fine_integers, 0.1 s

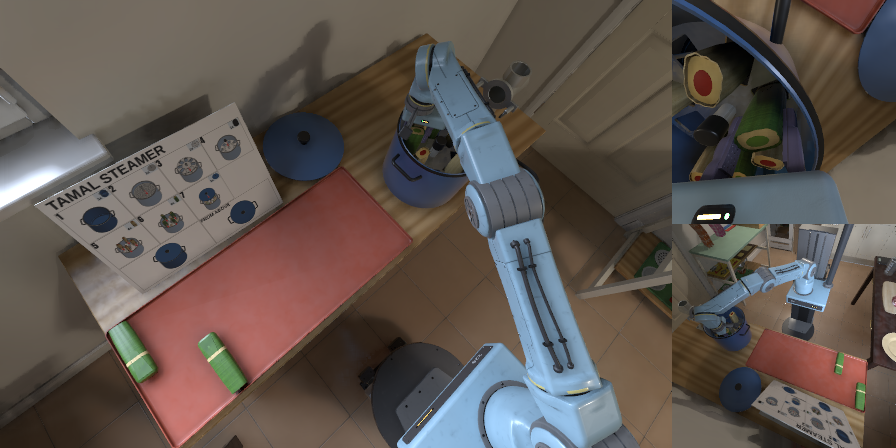R 697 -283 992, -5 10 -99, 80 59 1, 42. Base. Camera 457 237 1655, 23 -30 -93, -65 -76 8
69729,-28282,99213,-13734,-27227,-946,4235,0,0,0

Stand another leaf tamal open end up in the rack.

69731,-28282,98714,-13733,-27219,-941,3280,-19,0,0
